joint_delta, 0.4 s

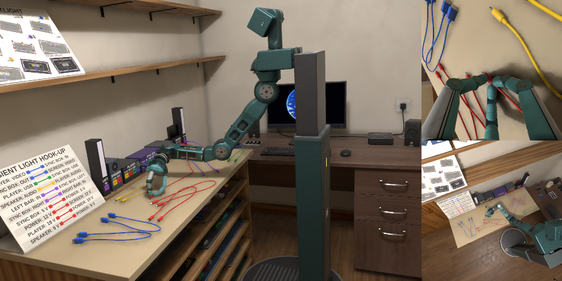R joints -19 34 65 75 -81 102, 514 349 836, -7 60 -80, 9 -79 -60, 9, tips 0 -18 152, 9 5 149, -9 5 149. Torso joints 599. Base. Camera -419 1508 1426, 45 -86 -25, -89 -45 -9

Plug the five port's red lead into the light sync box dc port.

R499509569489480576491i492495495m509495495 B500500500
